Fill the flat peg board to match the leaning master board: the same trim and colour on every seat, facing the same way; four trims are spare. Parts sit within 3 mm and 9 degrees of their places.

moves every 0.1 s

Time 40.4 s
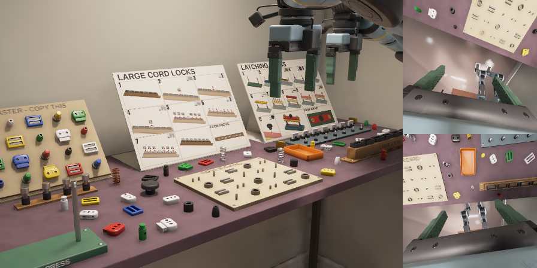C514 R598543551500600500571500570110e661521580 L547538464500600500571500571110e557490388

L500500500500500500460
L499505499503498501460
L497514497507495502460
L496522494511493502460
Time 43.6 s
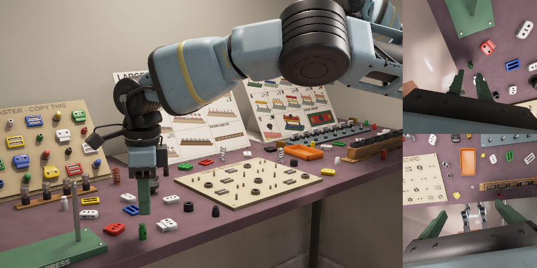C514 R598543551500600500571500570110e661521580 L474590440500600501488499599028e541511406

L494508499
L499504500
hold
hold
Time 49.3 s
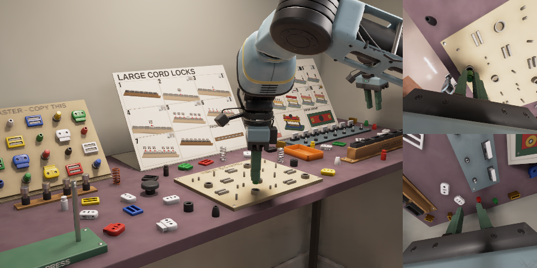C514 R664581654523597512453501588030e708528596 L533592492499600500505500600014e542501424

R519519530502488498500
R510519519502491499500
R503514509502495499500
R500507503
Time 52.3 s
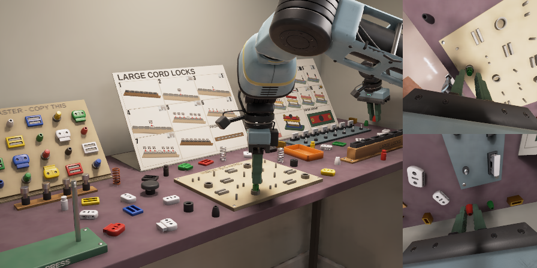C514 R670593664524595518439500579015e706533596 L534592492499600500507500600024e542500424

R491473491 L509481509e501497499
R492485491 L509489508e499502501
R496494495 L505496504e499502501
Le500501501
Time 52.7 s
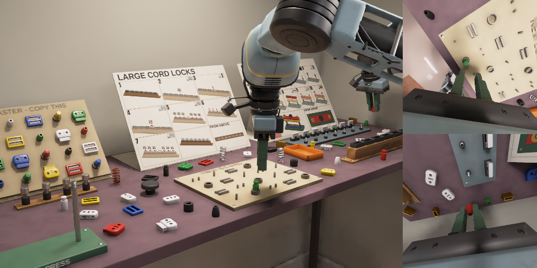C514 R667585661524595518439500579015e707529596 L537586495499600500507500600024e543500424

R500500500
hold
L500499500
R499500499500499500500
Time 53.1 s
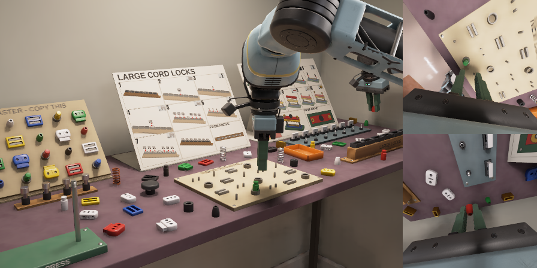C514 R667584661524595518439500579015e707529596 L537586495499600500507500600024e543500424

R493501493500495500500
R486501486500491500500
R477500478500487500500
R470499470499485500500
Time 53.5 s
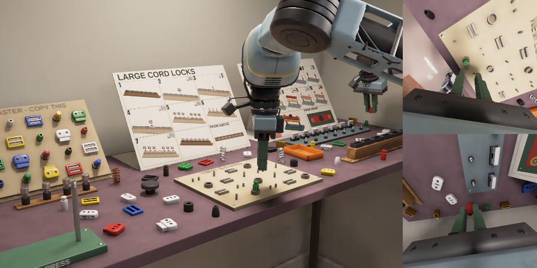C514 R661585655521595521429500571015e710529596 L537586495499600500507500600024e543500424

R465499464499484500500
R463500461500483500500e497497500
R462500461500483500500e491495500
R461500462499484500500
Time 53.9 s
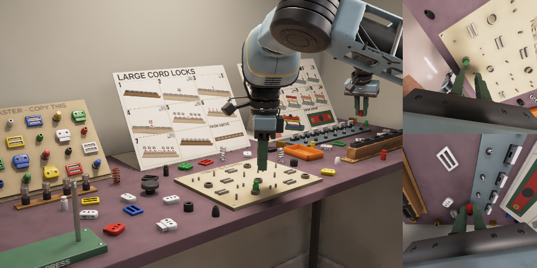C514 R645584639515595526414500551015e708528596 L537586495499600500507500600024e543500424

R461500462499484500500
R462500461499483500500
R462500462500483501500
R462502462500483501500e477498498
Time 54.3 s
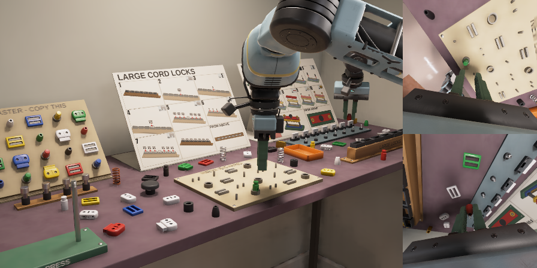C514 R630584624509595528405500530015e700528595 L537586495499600500507500600024e543500424

R463502461500483500500e476497497
R464500460500484500500e473497495
R462500460500484500500 Le499499501
R459502460499483500500
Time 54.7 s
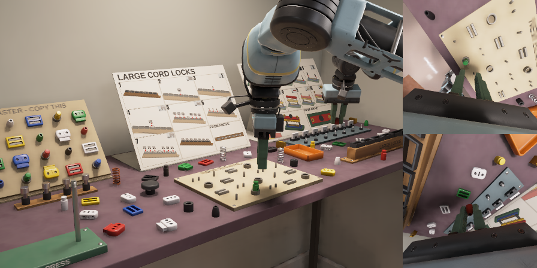C514 R612584604501595530400500502015e688527593 L537586495499600500507500600024e543500424

R460505459499483500500
R461500460500484501500e469499489
R464502460500484500500e469498487
R464500461500483500500e468499485
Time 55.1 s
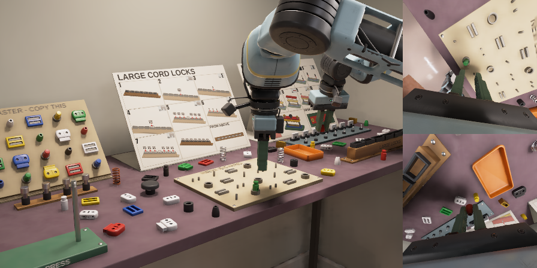C514 R595586586494596529403500477015e673528588 L537586495499600500507500600024e542501424

R463499461500483501500e468498483
R463501459500483501500
R462499458500483500500
R462499459500484500500
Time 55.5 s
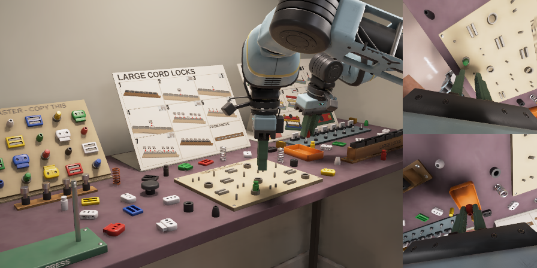C514 R579586567486596526412500452015e659528579 L537586495499600500507500600024e542500424

R461499459500484501500
R462500460500483501500
R462502461500483500500e469500467
R462505462500484500500
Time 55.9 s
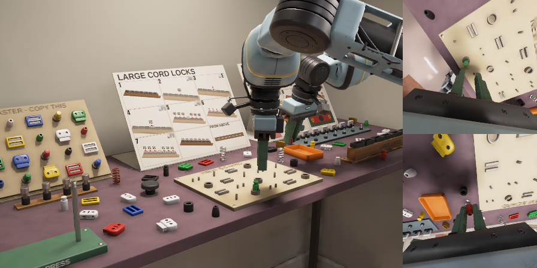C514 R562586550480596522427500432015e644529565 L537586495499600500507500600024e542500424

R469511469500486501500
R480517479500489501500
R491516491500494501500
R498512498
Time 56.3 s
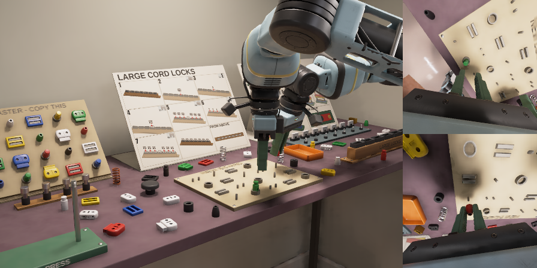C514 R552592540477595518439500421015e637533555 L537586495499600500507500600024e542500424

R501508500
R501505501
R500502501
hold
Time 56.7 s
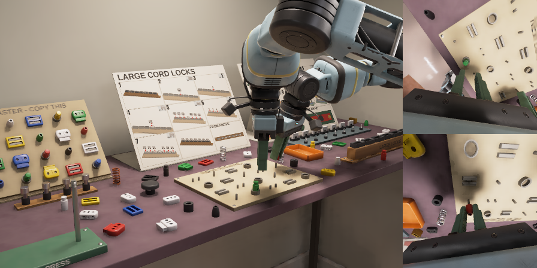C514 R552594540476595518439500421015e638535556 L537586495499600500507500600024e542500424

hold
R500503501
R500505502
R500507502
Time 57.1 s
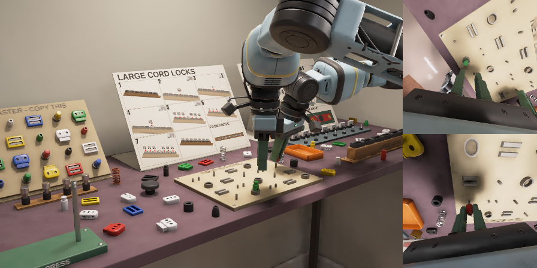C514 R552596540476595518439500421015e638535556 L537586495499600500507500600024e542500424

R501507501
R501508500
R500509500
R500509501
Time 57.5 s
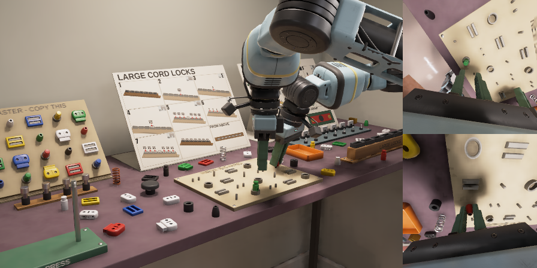C514 R553599540476595518439500421015e638537556 L537586495499600500507500600024e542500424

R500507501
R500504501
hold
hold
R500501501500500500514
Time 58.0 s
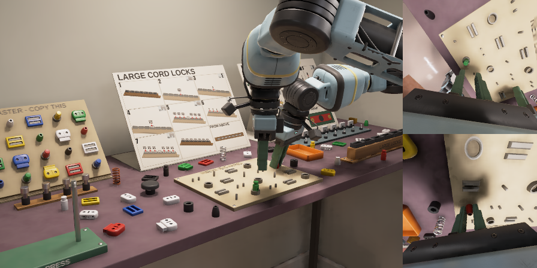C514 R553600540476595518439500421015e638538556 L537586495499600500507500600024e542500424

R500501501500500500511
hold
R500500500
R500495500 L500500495
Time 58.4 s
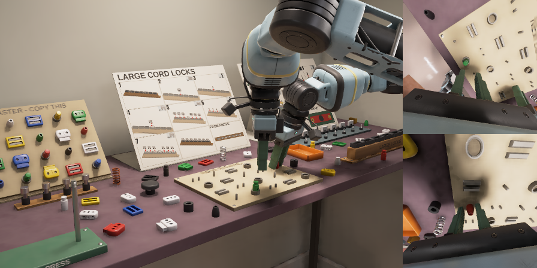C514 R553601540476595518439500421026e638538556 L537586495499600500507500600024e542500424

R500487500 L501499486
R503477501 L503498474
R509470503e506479511 L506497464
R520471508499500499500e514480521 L508497456
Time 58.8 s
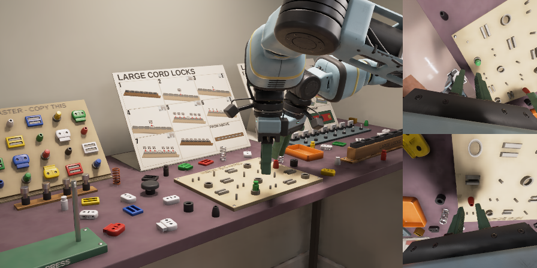C514 R554593541476595518439500421026e639533559 L538586486499600500507500600024e543501413

R534479514498500497500e524486531 L509498450
R543487519497500496500e531491536 L509499448
R547492521497500496500 L509499449
R545496519497500496500 L507498452
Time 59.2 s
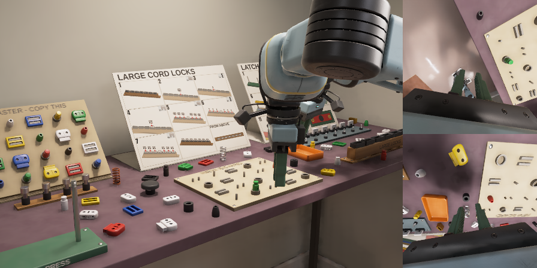C514 R572585549480597515439500420026e652528573 L543585462499600501507499600024e548510387

R540498515498500496500 L504497456
R536498513498500497500 L502496459
R535498514498500497500 L502496461e523571468
R537500515497500496500 L504496460e527565477
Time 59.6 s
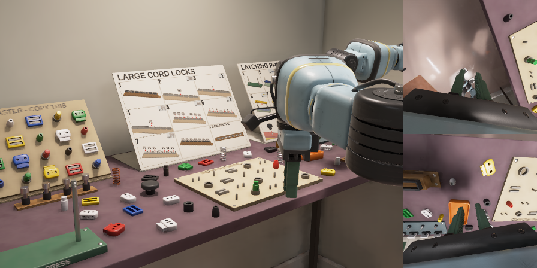C514 R588583555484598512439500420026e666528584 L544583444499600502507498600024e558538368

R539500516497500496500 L505496456e532550479
R543499517497500496500 L504496453e536536478
R546497518497500496500 L503496453e536521479
R548498518497500496500 L502496460e530510483
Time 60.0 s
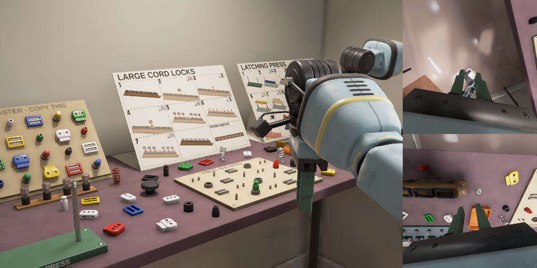C514 R607583563489599508439500420026e682528591 L547581425499600501507499600024e574556358

R548499518497500496500 L501497471498500499500e521503487
R547498519497500496500 L500499486
R546497519498501496500e545496505 L499500496
R544497518498500496500
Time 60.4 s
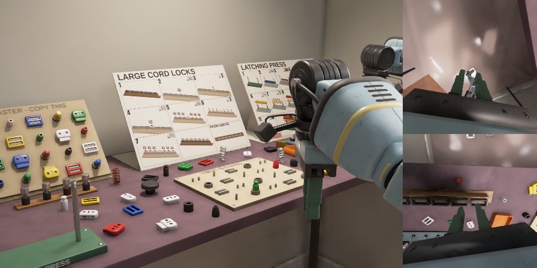C514 R628582572494600504439500421026e703527596 L547581417500600500507500600024e579557355

R540496516497500496500
R533497514497500496500
R524497510498500497500
R512498505
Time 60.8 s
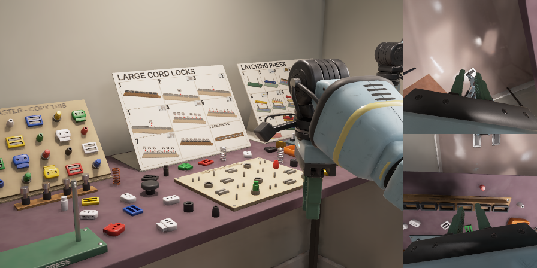C514 R641580577499600501439500421026e717528595 L547581417500600500507500600024e579557355

hold
hold
hold
hold
B501500500
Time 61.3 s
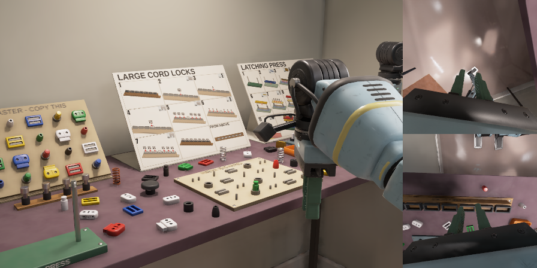C514 R643580578500600500439500421026e718528595 L547581417500600500507500600024e579557355

B508502502
B520506504
L498501501500500500500 B532510506
B543512508
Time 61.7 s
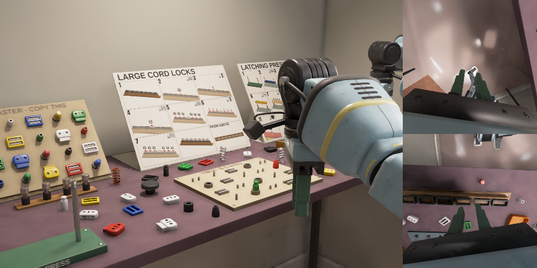C514 R635580581499600500440500420026e710528600 L541580419500600500506500600024e573557358

B551514509
B557516510
B560518511
B560518511
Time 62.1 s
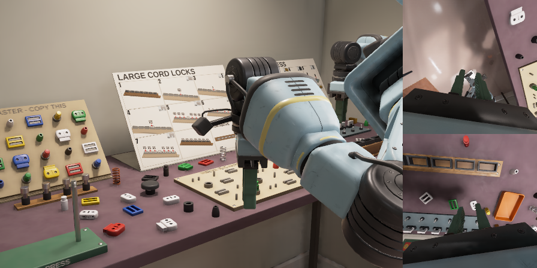C514 R609580593500600500442500418026e683528613 L519580428500600500502500600024e554557367

B557517511
B552515510
B544513509
B535510507
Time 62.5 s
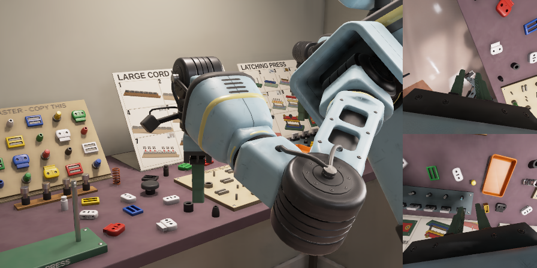C514 R582580602500600500445500416026e656528624 L498581435500600500499500600024e535557375

B524507504
B512503502
hold
hold
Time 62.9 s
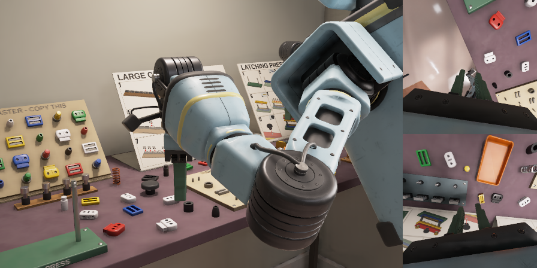C514 R575580605500600500446500416026e649528628 L492581436500600500498500600024e530557377

hold
hold
hold
hold
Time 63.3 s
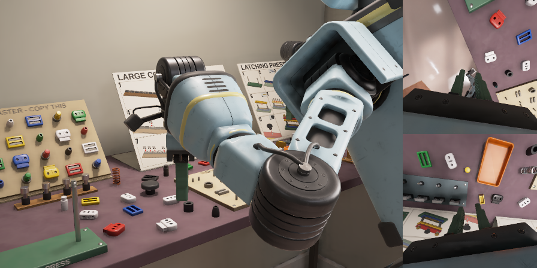C514 R576580604500600500446500416026e649528628 L493581436500600500499500600024e530557377

hold
R506499508502502502474
R512498518503505504500
R520496528504507506500
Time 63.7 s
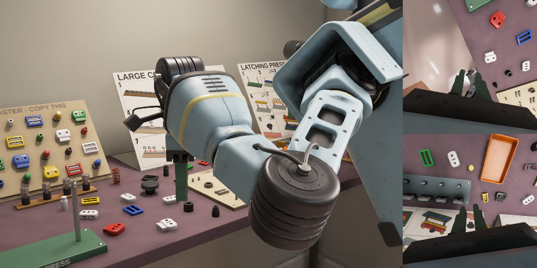C514 R578580608497600503443500418009e654528627 L493581436500600500499500600024e530557377

R525495537505508508500
R527494542506509508500
R528494543507509507500
R531494544507509507500
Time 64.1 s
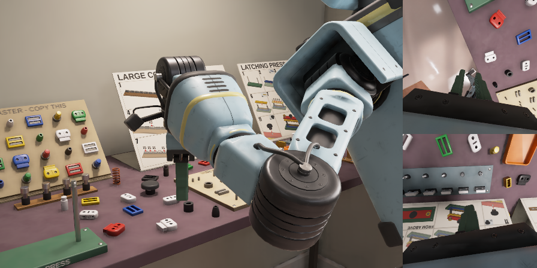C514 R589577626486598512433500426000e674530623 L493581436500600500499500600024e530557377

R534493545507509507500
R534492545507509506500
R532492545508509506500
R531492543508509506500
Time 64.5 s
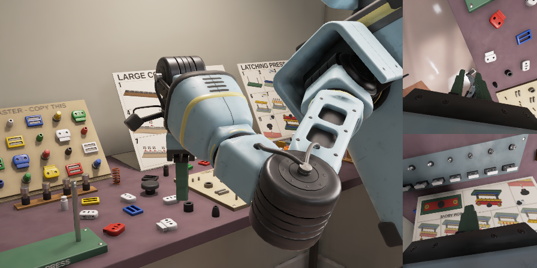C514 R604574646479594525423500436000e690531616 L493581436500600500499500600024e530557377

R532492542508510506500
R532491543509510505500
R532490544509509505500
R532491545508509505500
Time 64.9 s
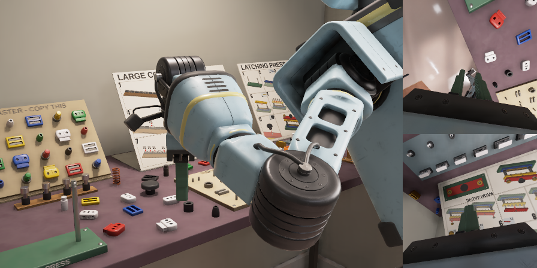C514 R618570665476588540415500448000e699531609 L493581436500600500499500600024e530557377

R533492546509509505500e511504491 Le500500500
R534492545509509504500e509505492
R533492542509509504500e507503494
R527494534508508503500
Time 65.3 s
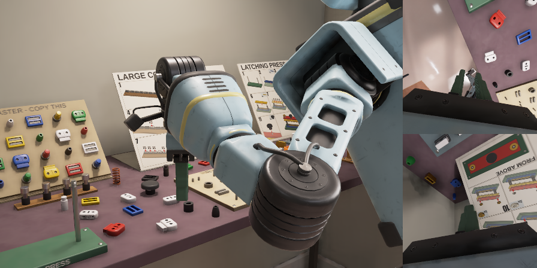C514 R632566685476581554408500460000e703532606 L493581436500600500499500600024e530557377

R519495524507506502500
R509497513505504501500
R503499504
hold
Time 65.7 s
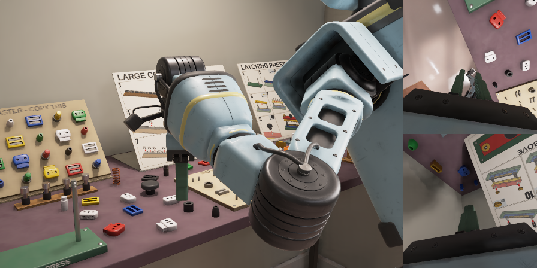C514 R638565692478576561406500466000e704532605 L493581436500600500499500600024e530557377

hold
R489504509
R479507517
R478510519
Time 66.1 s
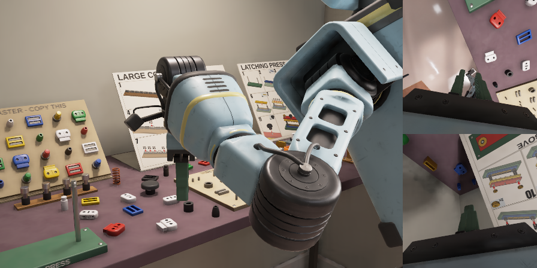C514 R635566695478576561406500466000e700532609 L493581436500600500499500600024e530557377

R483510517
R489508511
R493504505
R493501499
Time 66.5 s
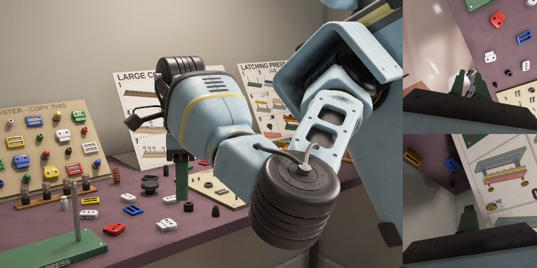C514 R628570701478576561406500466000e694532613 L493581436500600500499500600024e530557377

R492500494
R490499491
R488499490
R488500491
